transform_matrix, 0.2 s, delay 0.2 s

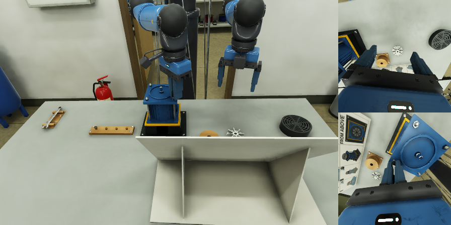R 506 -28 168, 0 0 -100, -79 -61 0, 9. L 460 171 169, 0 0 -100, 34 94 0, 94. Camera 1042 -4 525, -78 -7 -63, -5 100 -6
right matrix: 0.612 -0.791 -0.001 0.506 -0.791 -0.612 -0.001 -0.028 0.000 0.001 -1.000 0.168; gripper: 0.009
left matrix: -0.941 0.338 0.000 0.460 0.338 0.941 -0.001 0.171 0.000 -0.001 -1.000 0.169; gripper: 0.094

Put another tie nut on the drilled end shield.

right matrix: 0.612 -0.791 0.000 0.506 -0.791 -0.612 -0.001 -0.029 0.001 0.001 -1.000 0.165; gripper: 0.007
left matrix: -0.941 0.338 -0.001 0.460 0.338 0.941 -0.001 0.171 0.000 -0.001 -1.000 0.169
